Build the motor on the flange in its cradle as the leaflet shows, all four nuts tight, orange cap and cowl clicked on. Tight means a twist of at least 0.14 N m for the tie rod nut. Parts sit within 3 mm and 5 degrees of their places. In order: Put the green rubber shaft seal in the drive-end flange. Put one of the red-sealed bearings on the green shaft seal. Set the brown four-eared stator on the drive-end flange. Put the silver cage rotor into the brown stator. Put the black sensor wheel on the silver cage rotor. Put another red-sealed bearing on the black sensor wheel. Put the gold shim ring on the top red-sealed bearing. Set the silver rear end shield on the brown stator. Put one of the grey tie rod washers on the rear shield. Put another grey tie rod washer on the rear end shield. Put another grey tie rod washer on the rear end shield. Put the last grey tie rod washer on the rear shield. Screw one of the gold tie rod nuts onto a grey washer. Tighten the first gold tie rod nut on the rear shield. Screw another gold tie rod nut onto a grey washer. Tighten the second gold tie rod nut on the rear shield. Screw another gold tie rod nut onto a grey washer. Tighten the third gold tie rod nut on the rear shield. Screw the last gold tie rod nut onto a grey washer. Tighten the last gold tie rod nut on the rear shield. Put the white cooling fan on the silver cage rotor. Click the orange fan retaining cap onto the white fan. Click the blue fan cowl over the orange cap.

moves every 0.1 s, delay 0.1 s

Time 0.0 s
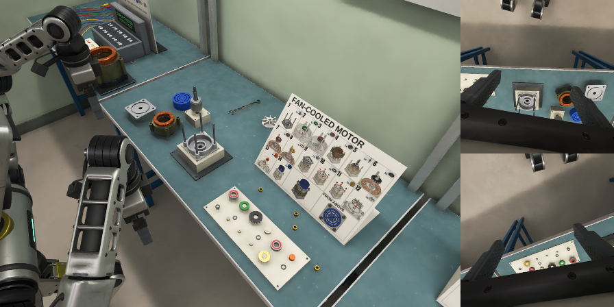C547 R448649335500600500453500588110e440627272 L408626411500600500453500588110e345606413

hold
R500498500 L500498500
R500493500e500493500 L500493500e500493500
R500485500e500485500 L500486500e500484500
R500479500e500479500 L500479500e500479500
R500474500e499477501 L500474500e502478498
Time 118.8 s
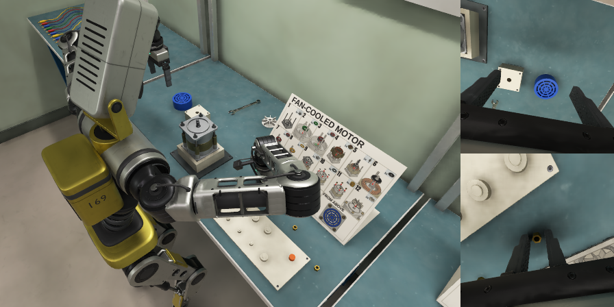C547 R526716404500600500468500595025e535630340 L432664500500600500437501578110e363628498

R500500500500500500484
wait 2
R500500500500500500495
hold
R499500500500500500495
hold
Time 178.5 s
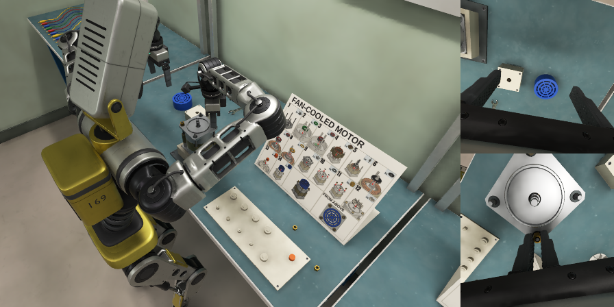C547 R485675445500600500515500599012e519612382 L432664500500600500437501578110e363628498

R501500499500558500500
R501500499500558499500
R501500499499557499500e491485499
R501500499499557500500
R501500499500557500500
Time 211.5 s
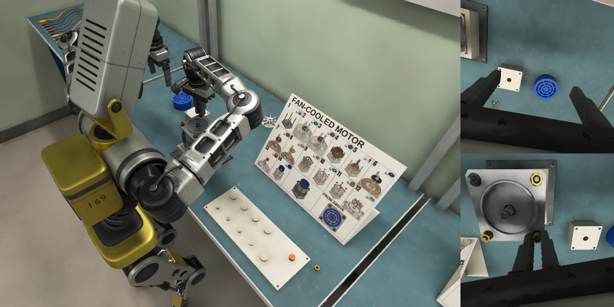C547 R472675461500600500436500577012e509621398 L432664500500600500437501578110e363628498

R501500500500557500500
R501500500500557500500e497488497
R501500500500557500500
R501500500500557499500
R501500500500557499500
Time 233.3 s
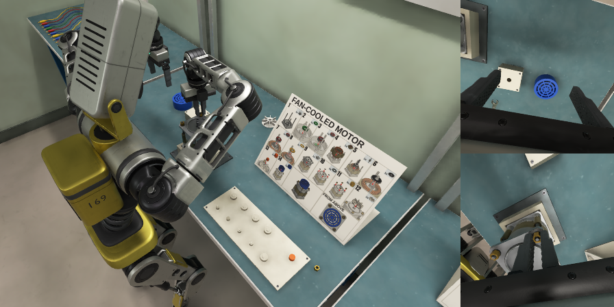C547 R472676461500600500597500524012e506612397 L432664500500600500437501578110e363628498

R501501500500557500500
R501500500500557500500e492486498
R501500500500556500500
R501500500500556500500
R501500500500555500500
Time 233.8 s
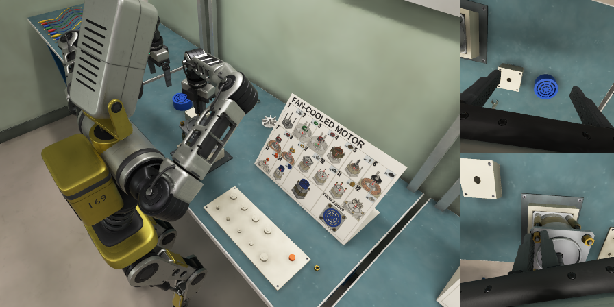C547 R472676461500600500570501428012e502606396 L432664500500600500437501578110e363628498

R501500500499545500500
R501500500499534500500
R501500500500527499500
R500500500500523499500
R500500500500519500500
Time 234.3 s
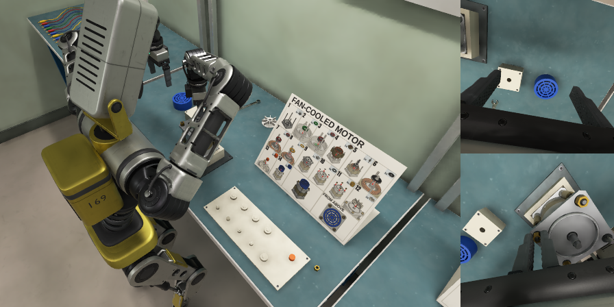C547 R473676461500600500508500400012e498602396 L432664500500600500437501578110e363628498

R500500500500516500500
R500500500500515500500
R500500500500514500500
R500500500500509500500
hold
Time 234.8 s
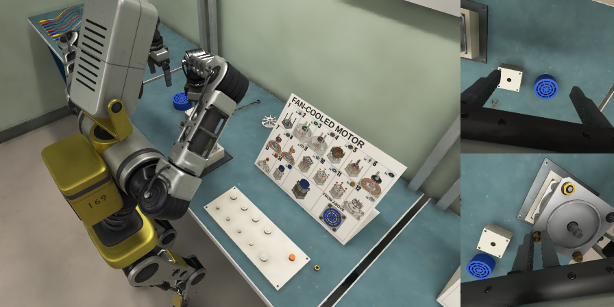C547 R473676461500600500481500402013e497600396 L432664500500600500437501578110e363628498

hold
R500500500500501500514
R500500500500501500511
hold
hold
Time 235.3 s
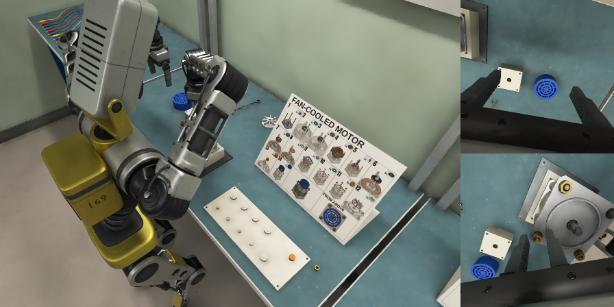C547 R473676461500600500479500402024e497600396 L432664500500600500437501578110e363628498

hold
hold
R500490500
R501480498500499500500
R506475491500495500500
R513477482500489500500
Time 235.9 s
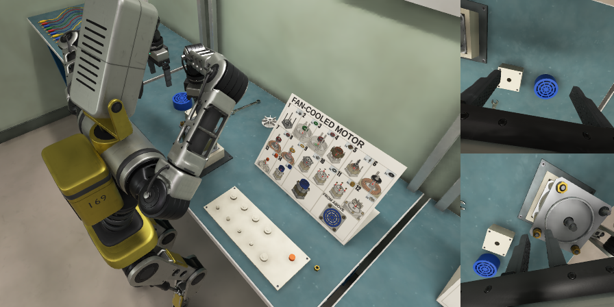C547 R474669459500600500482500402024e497597393 L432664500500600500437501578110e363628498

R522487470500483500500
R528499462500479500500e528493464
R531508456500476500500
R533511454499475500500
R534514453499474500500
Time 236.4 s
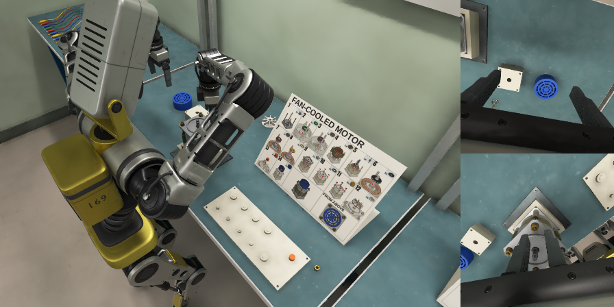C547 R488668439500600500521500402024e513595373 L432664500500600500437501578110e363628498

R534516453500474500500
R534517453500474500500
R533518453499474500500
R533518453499474500500e517519450
R533518453499474499500e512520448
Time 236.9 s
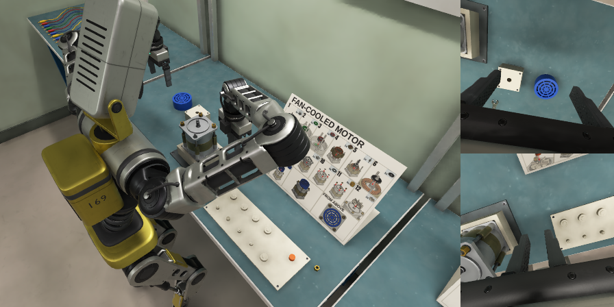C547 R506678414499600500564501423024e526605346 L432664500501600500437501578110e363628498

R533518454500474499500e508523447
R533518454499474500500
R534518454499475500500
R533518454500474500500
R533518453500474499500e490537449
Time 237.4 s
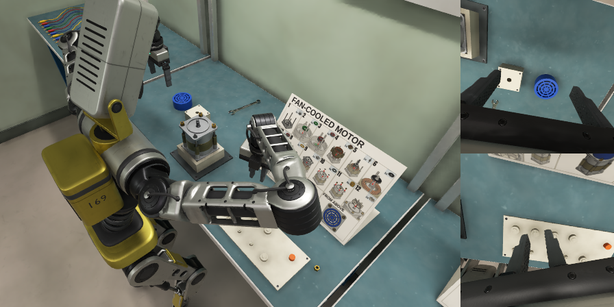C547 R524687389499600501592501461024e527620317 L432664500500600500437501578110e363628498

R533518453499474499500e486537453
R534518454499474499500e482534458
R534517454499474500500
R535517453500474500500
R535518453500474499500
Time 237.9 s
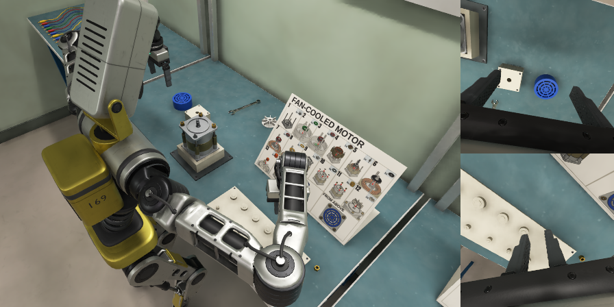C547 R542697363499600501600501509024e517638295 L432664500500600500437501578110e363628498

R534518453499474499500
R533517455499474499500
R532516457500475499500
R529515461500478500500
R522511470499483500500
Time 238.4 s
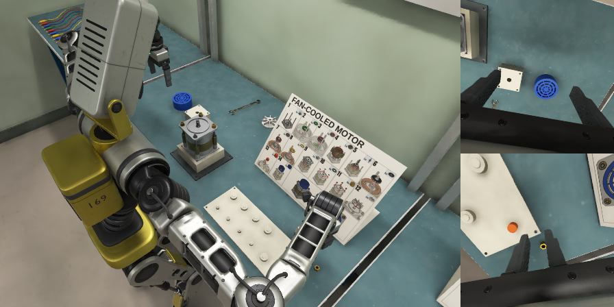C547 R558706340499600501586500551024e509644287 L432664500500600500437501578110e363628498

R514507481499489499500
R507503491500494499500
hold
hold
hold
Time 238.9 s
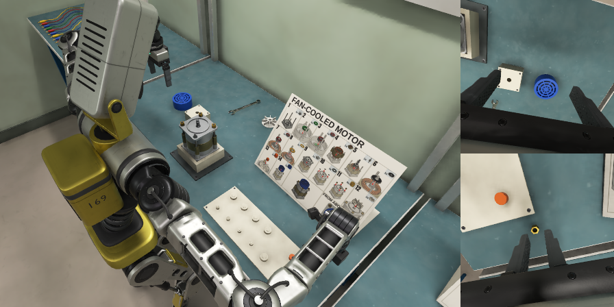C547 R562708334500600500580500560024e508645287 L432664500500600500437501578110e363628498

hold
R499506500
R498512499500499500500
R497515498
R498515499
R499512500
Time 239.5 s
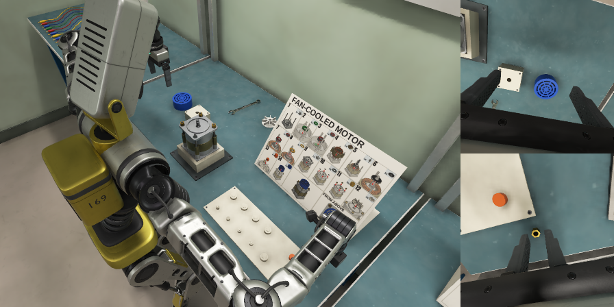C547 R561713334500600500579500561024e508645287 L432664500500600500437501578110e363628498

R500508500
hold
R500501500
R500500500500500500484
hold
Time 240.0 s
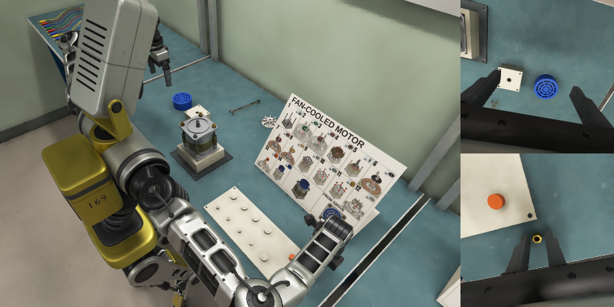C547 R561716334500600500579500561024e509644287 L432664500500600500437501578110e363628498

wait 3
R500500500500500500495
hold
hold
R499490502500499500500
R496480506500496500500
R488475517500488500500
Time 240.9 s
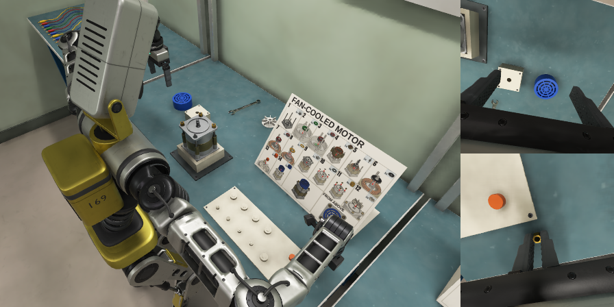C547 R561713335500600500579500562012e508645287 L432664500500600500437500578110e363628498

R478477528500480500500
R471479538500473500500
R467481543500468500500
R465482546500466501500
R464482546500466501500
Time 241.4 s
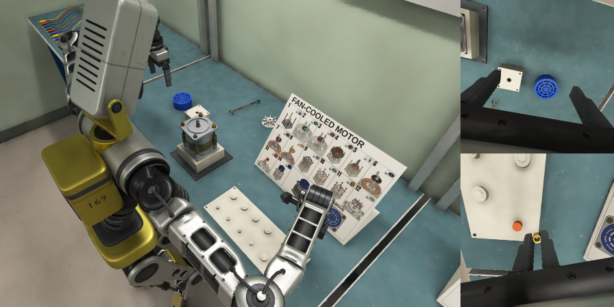C547 R547701352501600500543500590012e513642291 L432664500500600500437500578110e363628498

R463482545500467501500
R463481544500467500500e522479528
R463481544500466500500e523475533
R462481544500466500500e522474538
R461482544501467501500
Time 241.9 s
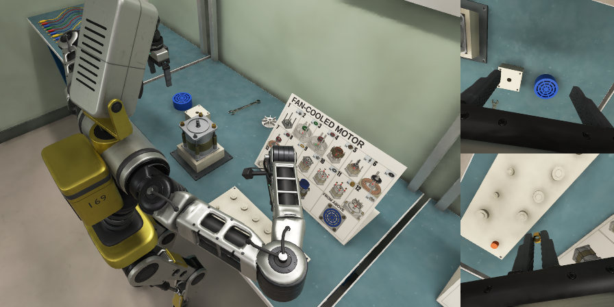C547 R528691376501600499482501598012e525631307 L432664500500600500437500578110e363628498

R461482543501467501500
R460481542500467501500
R460481542500466501500e510475555
R459482542500466501500e505476556
R459482541501467500500e500480557
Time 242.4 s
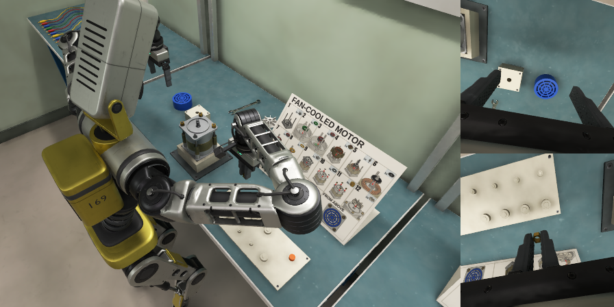C547 R506681399500600499427501569012e532618335 L432663500500600500437500578110e363628498

R458481540501467500500e495483557
R458481540501467501500e490485556
R457482539500467501500e486488556
R457482538500467500500e483491553
R461484533501471500500e481493546
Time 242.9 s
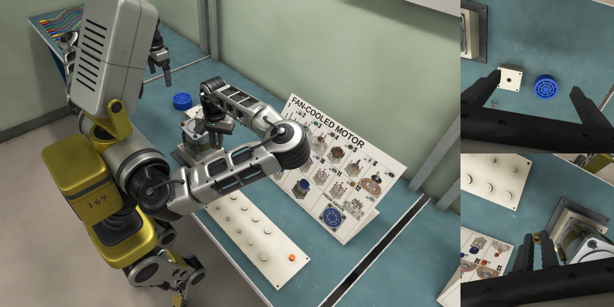C547 R484672420500600499401500513012e526610366 L432664500500600500437500578110e363628498

R468488528501476501500e482496537
R476493521500481501500
R483498515500487500500
R491500508501493500500
hold
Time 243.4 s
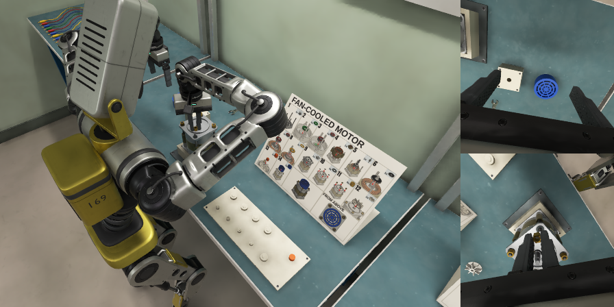C547 R470667432500600500403500477012e519609380 L432664500500600500437500578110e363628498

hold
hold
R500507500
R500514500
R500515499
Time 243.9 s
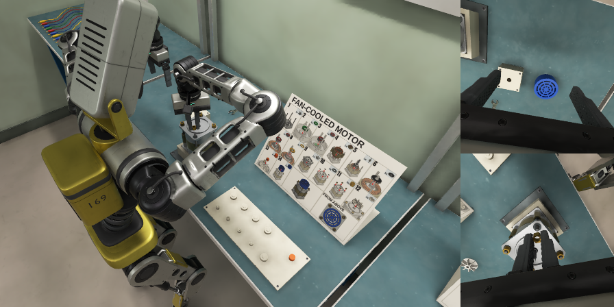C547 R469669433500600500403500476012e519611380 L432664500500600500437501578110e363628498

R500512500
R500510500
R500508500
R500504500
hold
